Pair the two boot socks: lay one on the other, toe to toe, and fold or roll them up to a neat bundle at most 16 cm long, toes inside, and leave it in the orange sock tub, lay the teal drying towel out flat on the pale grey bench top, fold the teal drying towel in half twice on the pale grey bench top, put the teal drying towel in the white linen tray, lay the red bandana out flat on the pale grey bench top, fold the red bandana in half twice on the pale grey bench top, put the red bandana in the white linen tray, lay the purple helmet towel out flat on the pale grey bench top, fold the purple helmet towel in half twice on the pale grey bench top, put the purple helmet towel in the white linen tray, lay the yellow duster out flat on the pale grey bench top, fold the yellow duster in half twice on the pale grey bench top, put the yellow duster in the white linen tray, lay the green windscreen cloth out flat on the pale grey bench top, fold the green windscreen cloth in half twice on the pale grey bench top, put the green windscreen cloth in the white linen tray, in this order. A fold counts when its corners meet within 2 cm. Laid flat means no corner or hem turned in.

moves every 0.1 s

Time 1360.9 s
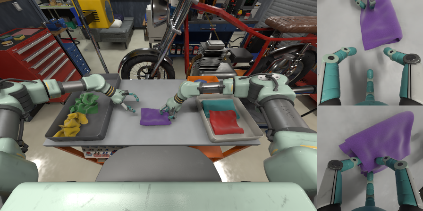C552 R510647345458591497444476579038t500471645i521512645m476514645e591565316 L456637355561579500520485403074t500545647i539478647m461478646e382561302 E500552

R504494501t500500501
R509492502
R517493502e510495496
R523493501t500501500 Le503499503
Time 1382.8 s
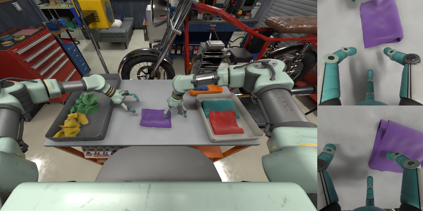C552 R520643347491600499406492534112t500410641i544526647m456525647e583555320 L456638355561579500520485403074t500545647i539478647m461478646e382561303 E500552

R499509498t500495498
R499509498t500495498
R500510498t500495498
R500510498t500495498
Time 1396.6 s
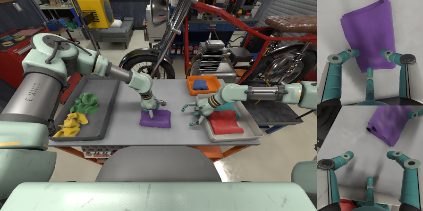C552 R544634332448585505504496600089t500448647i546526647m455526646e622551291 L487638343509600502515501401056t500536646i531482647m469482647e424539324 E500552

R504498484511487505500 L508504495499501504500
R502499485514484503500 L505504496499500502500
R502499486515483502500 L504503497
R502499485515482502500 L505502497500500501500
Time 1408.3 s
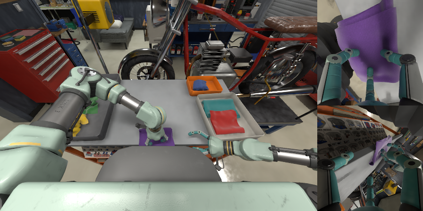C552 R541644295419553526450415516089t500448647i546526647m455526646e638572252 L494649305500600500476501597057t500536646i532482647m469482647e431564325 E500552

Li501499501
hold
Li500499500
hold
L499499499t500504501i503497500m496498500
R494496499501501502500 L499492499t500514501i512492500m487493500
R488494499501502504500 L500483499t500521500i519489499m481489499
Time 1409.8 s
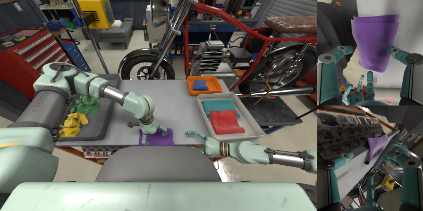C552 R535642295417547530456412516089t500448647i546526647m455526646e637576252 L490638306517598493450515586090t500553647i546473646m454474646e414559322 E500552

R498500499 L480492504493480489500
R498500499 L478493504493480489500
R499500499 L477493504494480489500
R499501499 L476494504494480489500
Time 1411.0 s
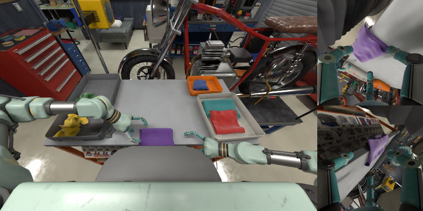C552 R535643295417547530456412516089t500448647i546526647m455526646e637577254 L470633309556583496422554532090t500553647i546473646m454474646e372567291 E500552

R497502499 L477500483494483485500
R497502499 L477500478494483485500
R496504499 L477502475493484484500
R495504499 L479503473493484484500
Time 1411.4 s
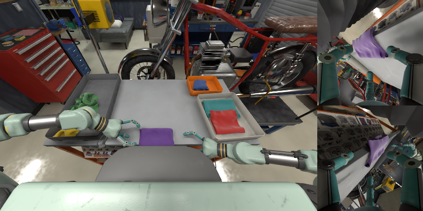C552 R534644295417547530456412516089t500448647i546526647m455526646e637578255 L463633304569572502428568513090t500553647i546473646m454474646e362569274 E500552

R494505499 L483503474493484484500
R493506499 L487504477494483485500
R492508500 L493511481496483485500
R490510500 L499520484498483487500
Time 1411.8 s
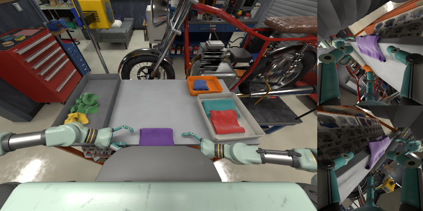C552 R532647295417547530456412516089t500448647i546526647m455526646e636580258 L459635297580560511441580495090t500553647i546473646m454474646e356569260 E500552

R490509501 L504526489500485489500
R491507500 L507527493501487492500e504526493
R493505500 L509525496501490494500e506534489
R495504500 L510524498501491495500e507539483
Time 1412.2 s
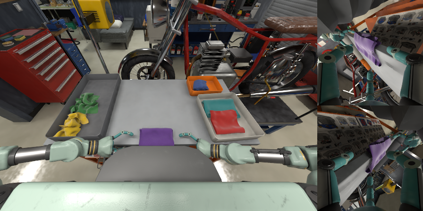C552 R529650295417547530456412516089t500448647i546526647m455526646e633583262 L460644295583551523451586487090t500553647i546473646m454474646e357576256 E500552

R496503500 L511522499501492496500e509540479
R497502500 L511518501501493497500e509537480
L508511502
R499499499
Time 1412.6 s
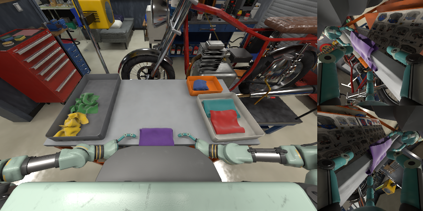C552 R528651296417547530456412516089t500448647i546526647m455526646e632584264 L463649295583547530456588484090t500553647i546473646m454474646e360588250 E500552

hold
hold
hold
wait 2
R501499499 L501499499
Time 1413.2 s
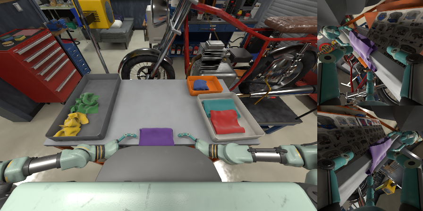C552 R527651296417547530456412516089t500448647i546526647m455526646e632584264 L464650296583547531456588484090t500553647i546473646m454474646e360588250 E500552

hold
hold
L501499498
hold
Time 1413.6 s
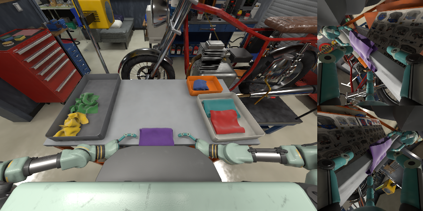C552 R528651296417547530456412516089t500448647i546526647m455526646e633583263 L464650296583547531456588484090t500553647i546473646m454474646e360589250 E500552

hold
hold
R497500500 L503500502
R492502502 L506502505
R486503505 L510504508
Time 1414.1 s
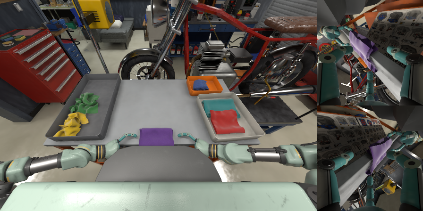C552 R527651296417547530456412516089t500448647i546526647m455526646e632584264 L465650296583547531456588484090t500553647i546473646m454474646e361590250 E500552

R481504507 L513505510
R478503507 L516504510
R477502506 L519503509
R476502505e482510525 L521501508
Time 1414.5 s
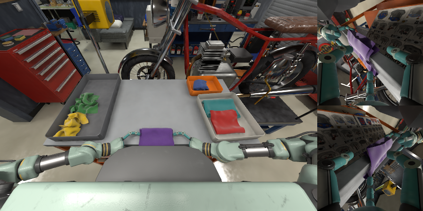C552 R521652298417547530456412516089t500448647i546526647m455526646e627586273 L469652299583547531456588484090t500553647i546473646m454474646e364596251 E500552

R476502504 L521500506
R479501503 L519499504
R484500502 L515498502500499500500
R491499501 L509498501
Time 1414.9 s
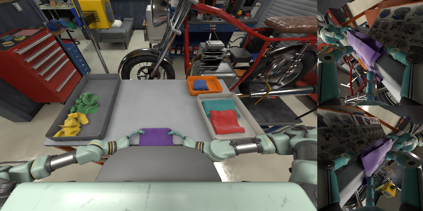C552 R513653300417547530456412516089t500448647i546526647m455526646e622589279 L476653302583547531456588484090t500553647i546473646m454474646e369603251 E500552

hold
Lt500501500i498502500m503502500
R499498499 Lt500495500i490506500m510506500
Lt500488499i483510498m518510498
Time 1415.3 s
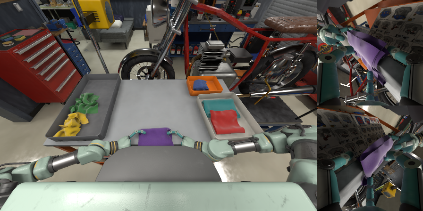C552 R512653300417547530456412516089t500448647i546526647m455526646e621590281 L477652302583547531456588484085t500552647i543475646m457475646e369604250 E500552

Lt500486498i483510497m517510497
R500499499 Lt500487499i487507498m513507498
Lt500489499i492505499m508504499
Lt500491500i497502501m502501501
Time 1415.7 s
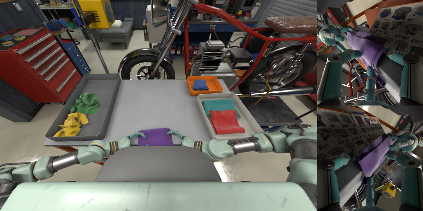C552 R512653300417547530456412516089t500448647i546526647m455526646e621590281 L477653301583547531456588484052t500542646i526485644m475485644e370605250 E500552

Lt500493500i500500501
Li502499501m498500501
Lt500494500i503498501m498499501
Lm497499501
Lt500495500i503498501m497499501
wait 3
Lt500495499m498499500
Li501499500
R500499500
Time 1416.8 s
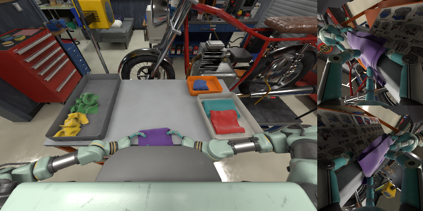C552 R512653300417547530456412516089t500448647i546526647m455526646e621590281 L477653301583547531456588483058t500543647i530483646m471483646e370604250 E500552

R499499501 L503496502
R497498503 L503496503
R495496504 L505494505
R494494504 L505492505
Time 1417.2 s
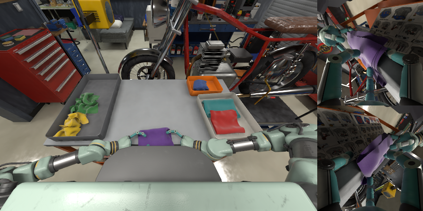C552 R511653301417547530456412516089t500448647i546526647m455526646e621590282 L477653302583547531456588483060t500544647i530482646m470483646e370605251 E500552

R495492502 L505490503
R496491499 L504489500
R497493496 L503489496
R498494494t500504500 L503490493
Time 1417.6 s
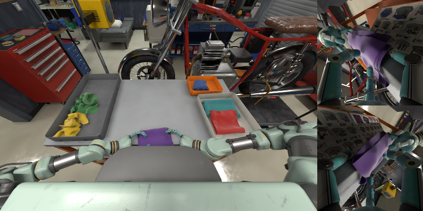C552 R510651301417547530456412516092t500443647i546526647m455526646e620589283 L478652302583547531456588483064t500550647i530482646m470483646e370605250 E500552

R499496493t500506500 L503491491
R500497494t500507499 L502492492
R501499497500500500500t500502500m501500500 Lt500501500i512493501m488493501
R500499499t500502500m500501500 Lt500505499i515491500m484491500
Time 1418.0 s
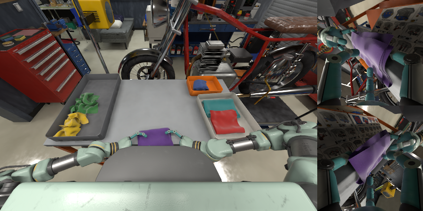C552 R509650300417546530456411516089t500447646i546526647m455526646e620589284 L479650300583546531457589484071t500550647i535480647m465480647e370606248 E500552

Lt500506499m486492500
Rm499500500
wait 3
L500500498t500499500
Lt500498500
Rt500502500
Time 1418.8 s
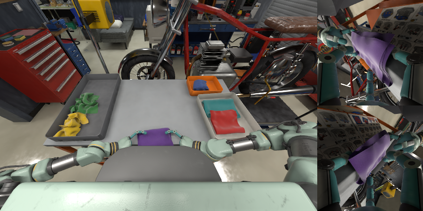C552 R509651300417547530456411516089t500447647i546526647m455526646e619589284 L479650300583547531456588484090t500554646i545474646m455474646e370606248 E500552

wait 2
R500498497 L500498497
R501497495 L500497495
R501495493 L499495493
R501493493 L500493492
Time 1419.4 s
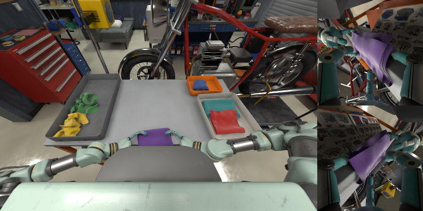C552 R510650299417546530456411516089t500448647i546526647m455526646e620589283 L478650299583547531456588484089t500553646i545474646m455474646e370606247 E500552

R500491493 L500491493
R500490495 L501490495
R500490497t500499500 L500490497
R500491498 L500491498
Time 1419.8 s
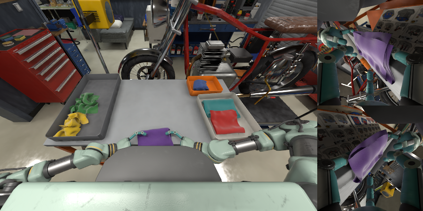C552 R510648297417546530456411516088t500449647i546526647m455526646e620587284 L478647297583547531456588484089t500553646i545474646m455474646e369605246 E500552

hold
hold
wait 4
L501498500
hold
